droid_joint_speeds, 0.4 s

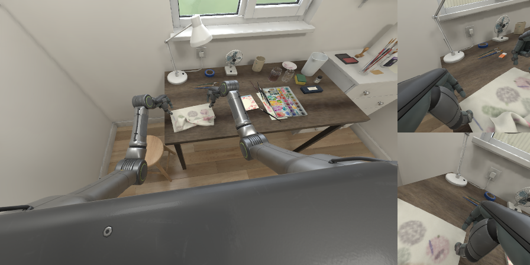R joints 33 6 76 17 -70 5, 762 -168 47, -3 21 -98, 99 12 0, 20, tips 18 29 148, 18 83 149, 7 52 88, -12 48 79, -25 46 71. L joints 28 0 83 18 -70 11, 729 95 54, -2 -37 -93, -100 8 -2, 21, tips 18 -29 148, 18 -83 149, 7 -51 88, -12 -48 79, -26 -46 71. Torso joints 765. Camera 124 -9 728, 51 -7 -86, -13 -99 0

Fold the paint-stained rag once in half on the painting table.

[0.00, 0.00, 0.00, 0.00, 0.00, 0.00, 0.82, 0.000, 0.000, 0.000, 0.000, 0.000, 0.000, 0.000, 0.000, 0.000, 0.000, 0.000, 0.000, 0.000, 0.000, 0.000, -0.03, -0.02, 0.02, -0.07, 0.04, 0.14, 0.82, 0.000, 0.000, 0.000, 0.000, 0.000, 0.000, 0.000, 0.000, 0.000, 0.000, 0.000, 0.000, 0.000, 0.000, 0.000, 0.000]
